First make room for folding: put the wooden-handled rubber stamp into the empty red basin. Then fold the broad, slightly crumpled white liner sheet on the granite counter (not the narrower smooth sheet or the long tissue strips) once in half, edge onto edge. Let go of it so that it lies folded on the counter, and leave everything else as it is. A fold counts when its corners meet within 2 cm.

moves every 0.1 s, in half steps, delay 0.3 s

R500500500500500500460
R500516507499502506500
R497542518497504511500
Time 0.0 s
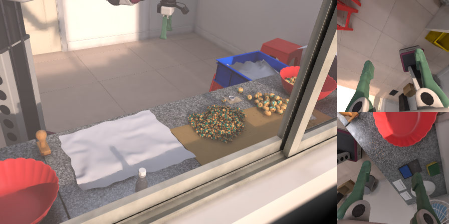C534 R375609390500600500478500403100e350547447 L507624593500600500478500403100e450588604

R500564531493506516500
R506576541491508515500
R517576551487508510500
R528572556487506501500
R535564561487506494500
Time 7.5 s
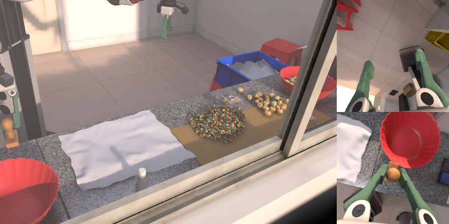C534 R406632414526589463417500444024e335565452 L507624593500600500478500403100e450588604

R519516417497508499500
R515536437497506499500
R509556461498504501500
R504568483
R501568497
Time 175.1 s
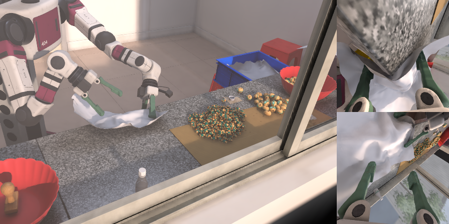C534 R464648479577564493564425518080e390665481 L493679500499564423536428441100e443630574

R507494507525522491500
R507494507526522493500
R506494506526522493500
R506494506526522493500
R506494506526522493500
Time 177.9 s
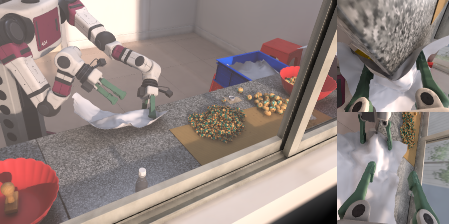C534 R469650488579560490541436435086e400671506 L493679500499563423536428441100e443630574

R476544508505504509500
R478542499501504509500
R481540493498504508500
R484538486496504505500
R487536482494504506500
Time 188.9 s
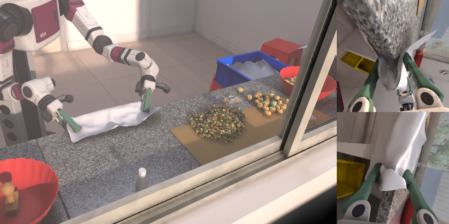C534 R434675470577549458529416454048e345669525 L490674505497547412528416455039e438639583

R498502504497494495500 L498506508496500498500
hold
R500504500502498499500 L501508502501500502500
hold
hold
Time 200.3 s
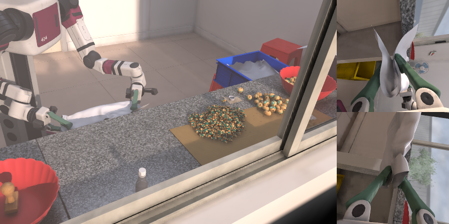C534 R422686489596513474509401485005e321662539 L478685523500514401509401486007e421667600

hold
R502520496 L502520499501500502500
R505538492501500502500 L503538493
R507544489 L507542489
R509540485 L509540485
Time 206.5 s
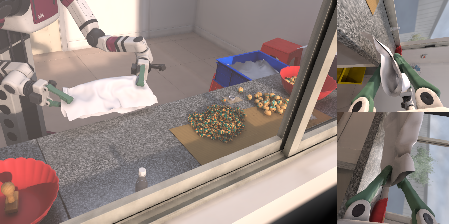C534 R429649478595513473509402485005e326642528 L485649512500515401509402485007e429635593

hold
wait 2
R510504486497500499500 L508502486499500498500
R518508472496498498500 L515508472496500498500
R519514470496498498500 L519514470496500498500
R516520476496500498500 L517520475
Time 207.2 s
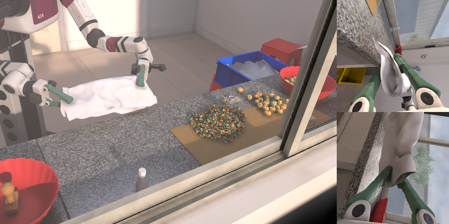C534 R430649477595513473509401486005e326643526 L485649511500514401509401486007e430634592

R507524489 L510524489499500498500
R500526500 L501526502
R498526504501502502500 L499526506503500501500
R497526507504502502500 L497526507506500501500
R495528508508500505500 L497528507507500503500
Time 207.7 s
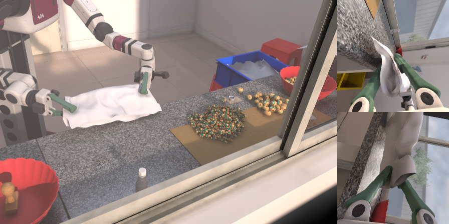C534 R433655472596510474508401488005e328644518 L488655506499512401507401488007e438625590

R494526509508500505500 L495528508508500505500
R495524508508500505500 L495524508508500505500
R495522508506500506500 L495522508508500505500
R496514505 L498512504
R498504501503498501500
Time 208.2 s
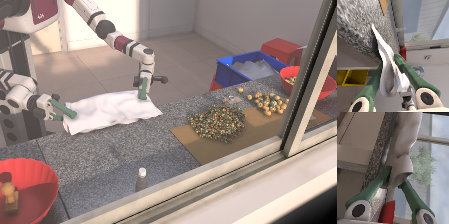C534 R432662473595514474510402483005e328644521 L487662508499517401510402483007e440623590

R500500500
R500500500500500500500 L500500500
hold
R499500503501500502500 L500502500501500502500
R498506504505500504500 L498506504506500506500
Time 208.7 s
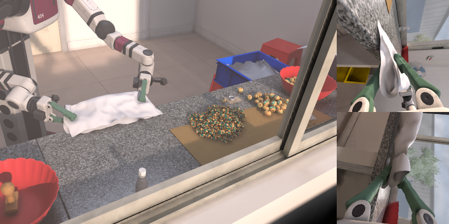C534 R431664474595517475512403481005e328644521 L487664509499519402512403481007e440623590

R496512505511500507500 L497512507511500507500
R494514509515500509500 L495516508515500509500
R494516509518500510500 L495516508518500510500
R495516508522500512500 L494516509522500512500
R496516505524500516500 L495516508524500516500
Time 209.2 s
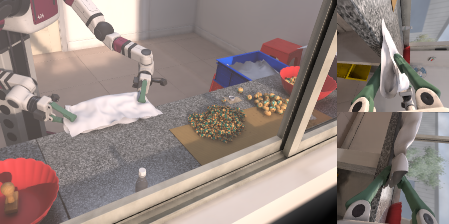C534 R431666475594523476517405474005e328644522 L486666510497526404517405474007e437626590

R496512505521500515500 L499512506523498514500
R498508504516500511500 L499508503518498510500
R498504501509500506500 L501504502
L500502500503500501500
hold
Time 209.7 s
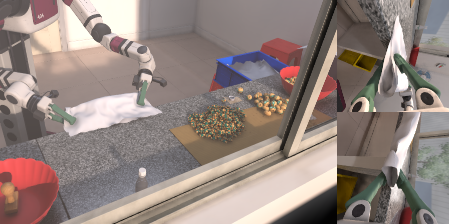C534 R430670477591538482527414456005e328644520 L485670512494544410528415456007e436626588

L500500500
R500500500
R502494499492500495500 L502494499493500497500
R502488499485500491500 L502486499485500491500
R501482497477500486500 L502480496477500486500
R503476493473500484500 L503476493473500484500
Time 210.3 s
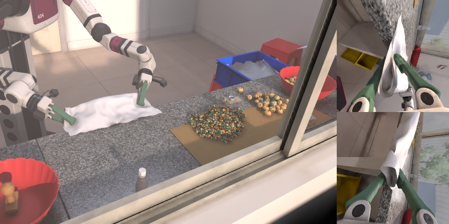C534 R430670477590539482528415456005e328644520 L485670512494544411528415456007e436626588

R509474488475500483500 L506476487473502484500
R512474481476500484500 L510476482474502485500
R512480481480500487500 L513480483480500487500
R508484486485500491500 L510484489488498491500e542450488
R505490492492500495500 L506490499492498495500e526464493
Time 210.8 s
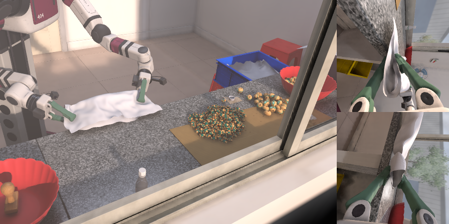C534 R431664475595521475515404476005e328644521 L486664509498524403515404476007e438625590

hold
R501500502499502498500
L500498500
R500500500500500500500
hold
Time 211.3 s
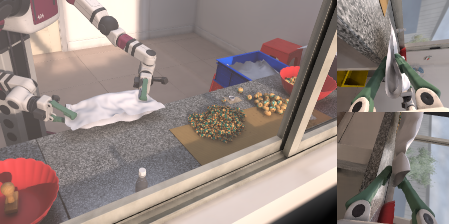C534 R433661472596513474510402485005e328644519 L488661507500515401510402485007e444618588

hold
hold
L500498500e514478492
Le522464486
Re497512499 Le520468487
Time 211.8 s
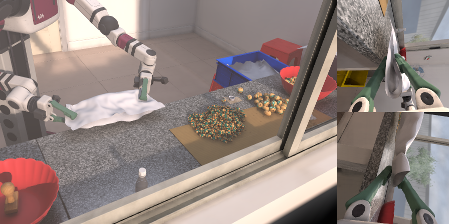C534 R433661472596513473509402485005e328644519 L488661507500515401510402485007e444617588

Re497516499 L500500500e516476488
Re497516499 Le513482490
Re497514499 Le509486492
L500500500
Re499508498 Le503500498
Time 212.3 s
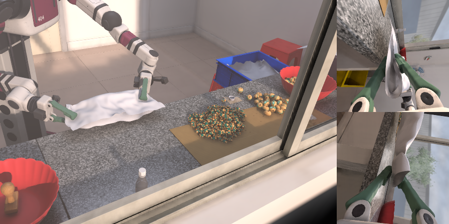C534 R433661472596513474510402485005e328648519 L488661507500515401510402485007e449610585

hold
hold
hold
hold
hold
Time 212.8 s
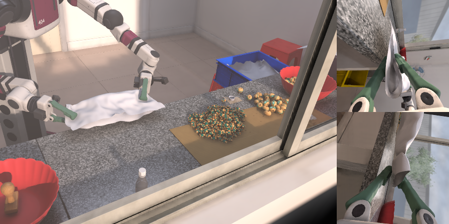C534 R433661472596513474510402485005e328650519 L488661507500515401510402485007e449609584

hold
L499500498
L498502497500502500500
L497504495500504500500
L496506493498504501500
L497506492498504501500
L499504494e477552512
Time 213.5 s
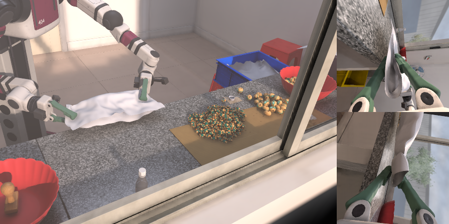C534 R433661472596513473509402485005e328650519 L488662507498515401509402484007e449611585

Le473552514
L501500502e472550512
L503496505499498498500e472544512
L504494507499496498500e474538511
L503494508500494500500e477530509
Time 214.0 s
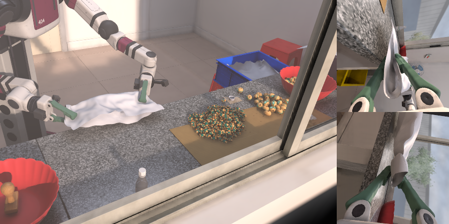C534 R433661472596513473509402485005e328649519 L488662506496515401510402485007e442625588

L501496506e484518505
hold
hold
hold
hold
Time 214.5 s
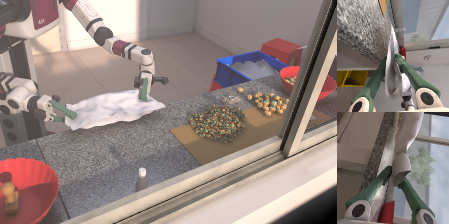C534 R433661472596513473509402486005e328649519 L488661507499515401510402485007e437631590

R498498501 L500498500e496510500
Re496512498 Le491522501
Re498520497 L500498500e488534500
Re500528496 Le488540500
Re499532494 Le487544498
Re497536492 Le489544497
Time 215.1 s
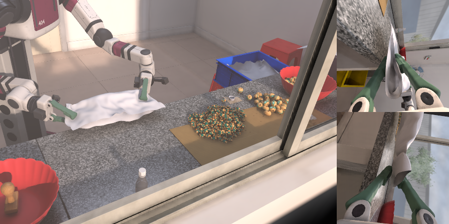C534 R433661472596513474509402485005e328652519 L488661507499515401510402485007e436635590

Re498536489 Le492544498
Re500536488 Le493540497
Re500534488 Le496536498
Re500528488 L500500500e496530498
R500500500e499520491 Le499522498
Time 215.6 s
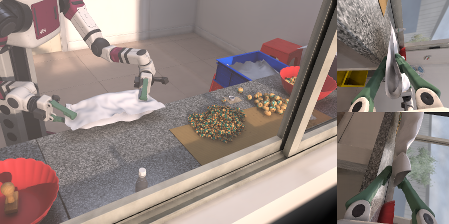C534 R432661472596513474510402485005e327662517 L488661507499515401510402485007e433647590

R500502500e501512494
hold
hold
hold
R502500499 L501502497
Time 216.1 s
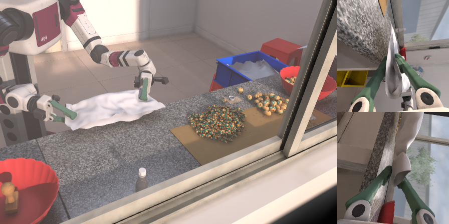C534 R433661472596513474510402485005e327667515 L488661507499515401510402485007e433653589

R510500486504500502500 L508502486503500501500
R516502473508500505500 L515502472507500503500
R519504467510500505500 L518504465509500506500
R519504470511500507500 L519504470511500507500
R512508481515500509500 L514508482518498510500
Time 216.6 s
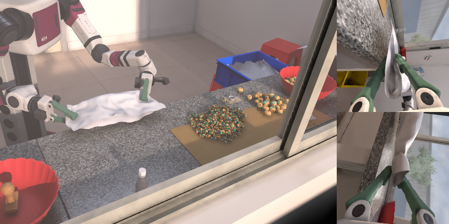C534 R435661469595515474511402483005e328666508 L490661504499517401510402483007e436649588

R506512491520502513500 L507514493522498512500
R502512496520502513500 L502512496519500512500
R501510497515500509500 L503510498515500509500
R500506500508500505500 L502506499510500505500
R500502500
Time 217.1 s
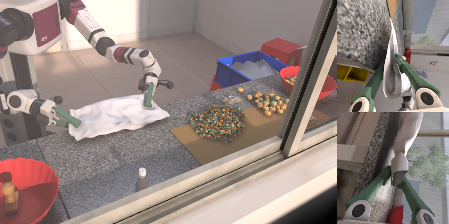C534 R438664464593529477520408467005e330663494 L493664499497532405520407468007e441638583

hold
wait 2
R500498500500500500513
R502494499500500500525
R502490496
R502488496
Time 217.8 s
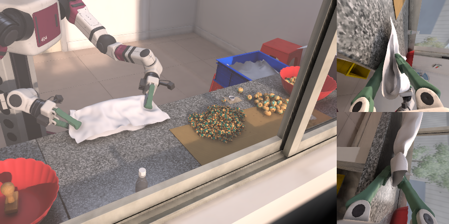C534 R438664464592531478522409464005e330662492 L493665499496536407522409464007e442636582

R502490496
R502492496
hold
hold
hold
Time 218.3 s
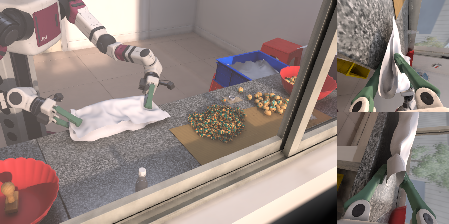C534 R438662463592531478522409464028e330661489 L493665499496536407522409464007e442636582

hold
L500502500
Re500494507 Le502486499
Re500488514 Le504474500
Re502486518 L500498500e506468499
L500498500e504476500
Le502490499
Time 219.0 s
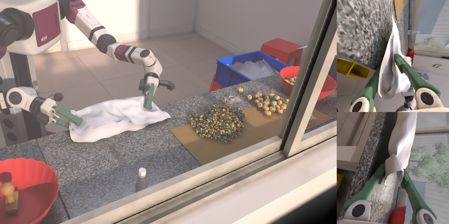C534 R438661463593531478522409464030e330660490 L493665499496536407522409464007e443633582

hold
hold
hold
L500500500500500500497
hold
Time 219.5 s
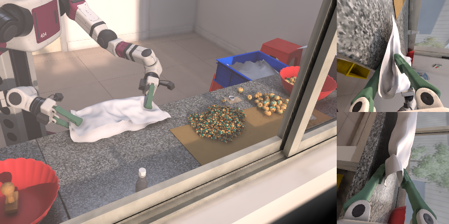C534 R438662463592531478522409464030e330659491 L493665499496536407522409464007e443630581

hold
hold
hold
hold
R500498500500500500515
R500494500
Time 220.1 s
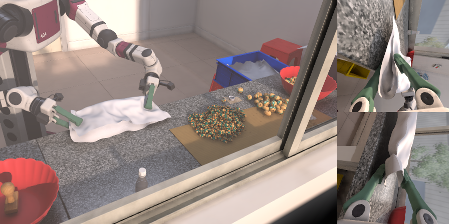C534 R438662463592531478522409464030e330659491 L493665499496536407522409464002e443630581

R502490499500500500534
R508484497500502500500
R513480499498504501527
R520484509499504503500
R525492517500506504500
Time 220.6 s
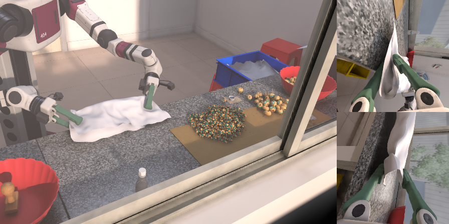C534 R439660463592531478522409464043e331658490 L493665499496536407522409464001e443630581

R525496522501508506500
R523498526503506505500
R523500526503506505500
R521502527504508507503 L498498501
R518502529509508511500
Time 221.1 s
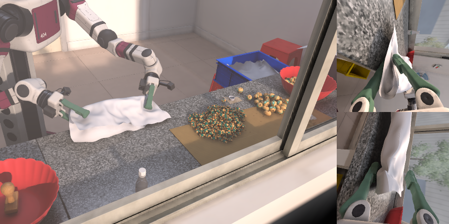C534 R445657466590535473523410463066e345667499 L493665499496536407522409464001e443630581

R516502530511508514500
R513502529513508518500
R511506529516510518506
R506508525519508519500
R502510518522506520500 L500500500
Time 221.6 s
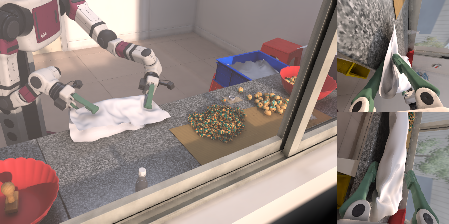C534 R449658473585543470528415456069e361672513 L493665499496536407522409464001e443631582

R498510508519504516500
R497512507519502516509
R496518509523502519500
R496522509524504520500
R498520504519502516500
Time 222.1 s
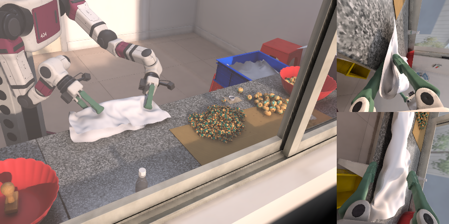C534 R451660479573563475538431439076e377671514 L493665499496536407522409464001e443631581

R499514503515500512500
R498508501
hold
R498498501500500500500
R500498500
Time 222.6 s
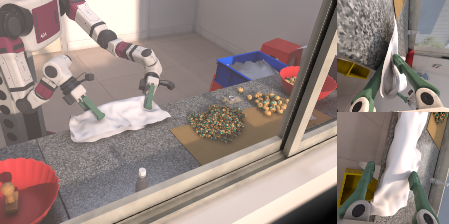C534 R450665481563576485546448427084e379669504 L493665499496536407522409464001e443631581

hold
hold
R499508503504500502484
R496516505508500505476
R496518505508500505500
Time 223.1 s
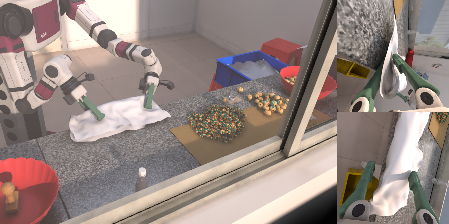C534 R450665481563577486546449427084e379669504 L493665499496536407522409464001e443631582

R497516502508500505500
R498514501509500504500
R498514501509500504500
R498512501507498503500
R500510500506498501500
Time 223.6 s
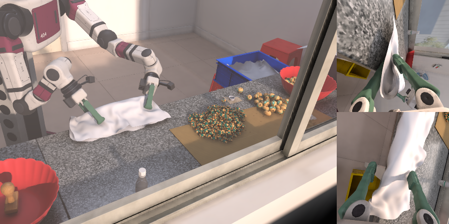C534 R449669481560580491547456424070e376669500 L493665499496536407522409464001e443631582

hold
R500502500503500501500
hold
hold
R500502500501500502500
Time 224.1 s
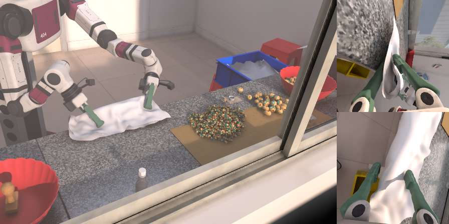C534 R449671482558581496549461422060e374668497 L493665499496536407522409464001e443631582

R500502500501500502497
hold
hold
hold
R499502503500500500493
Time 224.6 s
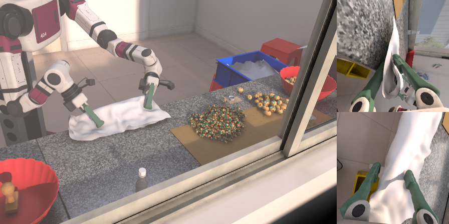C534 R449671482558582496549461422060e374668497 L493665499496536407522409464001e443631581

R498502504499500498500
R498502504499500498492
R498502504497500499500
R498502504
R498502504499500498500
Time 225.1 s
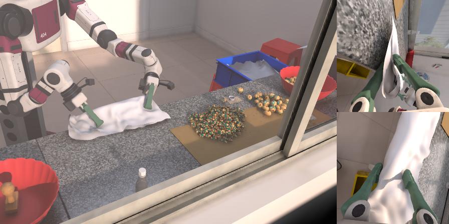C534 R449671482559581495548460422047e374669498 L493665499496536407522409464001e443631582

R499502503499500498500
hold
hold
R498500501500500500500
hold
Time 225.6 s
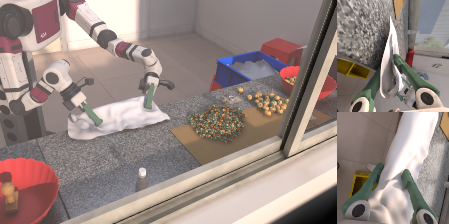C534 R448671483560580493548458423046e374669502 L493665499496536407522409464001e443631582

hold
hold
L502498499500500500518
L502496499500500500536
L502490499
L500486500500498500540
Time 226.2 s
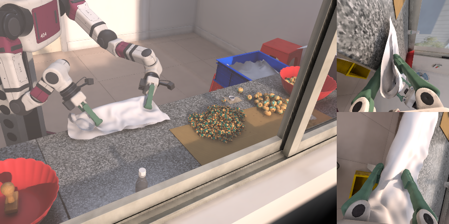C534 R448671483560580493548458423046e374670502 L493664499496536407522409464001e444630581

L500484500500498500540
L500482500500500500540
L498482501500500500540
L497484502
hold
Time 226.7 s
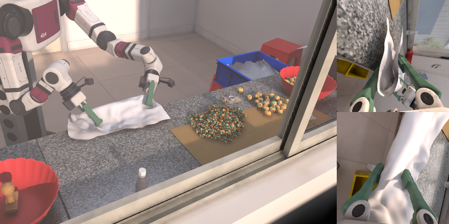C534 R448671483560580493548458423046e374670502 L493661499496536407522409464024e442632582

hold
L500500500
hold
hold
hold
